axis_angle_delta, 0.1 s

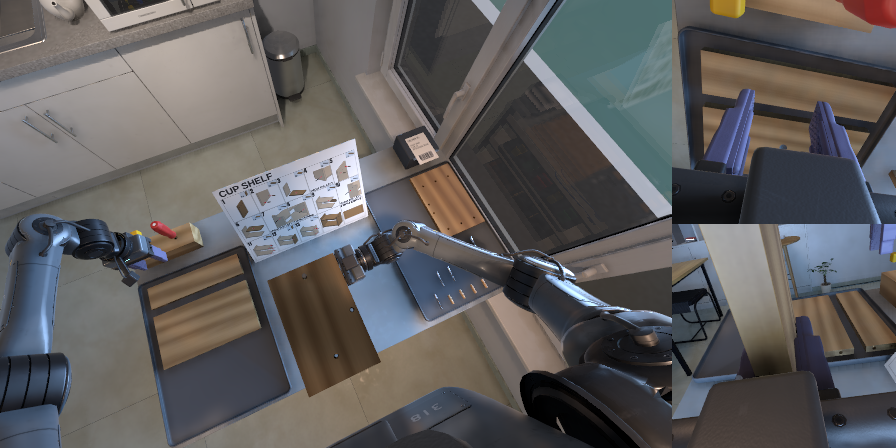R 330 -16 207, 0 100 0, 100 0 2, 20. L 567 378 172, -2 -2 -100, 1 -100 2, 47. Base. Camera 209 -21 964, 30 -13 -94, -40 -92 0

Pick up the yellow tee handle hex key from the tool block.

right position: -1.4 -0.8 0.0; rotation: -0.36 0.91 -0.18 0.4; gripper: 0.0
left position: 0.0 0.0 0.0
base: 1.3 0.8 0.0
